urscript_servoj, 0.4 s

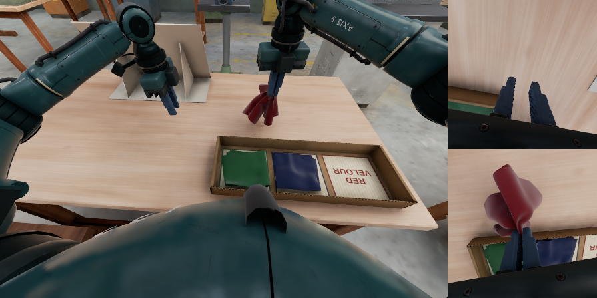R joints 93 12 -80 65 -92 101 40, 550 -50 162, 0 -1 -100, 22 -97 0, 4. L joints 71 48 -58 100 85 -103 -38, 475 230 123, 2 -13 -99, 100 8 0, 21. Torso joints 360. Base. Head 10 52. Camera 103 13 441, 61 11 -79, 17 -98 0
servoj([1.6187, 0.2039, -1.3928, 1.1279, -1.6097, 1.7666, 0.6987]) # right
rq_move(247) # right
servoj([1.2398, 0.8427, -1.0124, 1.7407, 1.4788, -1.7982, -0.6569]) # left
rq_move(206) # left
set_torso([0.360])
set_base([0.000, 0.000, 0.0000])
set_head([0.1751, 0.9075])

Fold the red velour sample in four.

servoj([1.6163, 0.2097, -1.3855, 1.1439, -1.6067, 1.7478, 0.5226]) # right
rq_move(246) # right
set_base([0.000, 0.000, 0.0001])
set_head([0.1728, 0.9067])
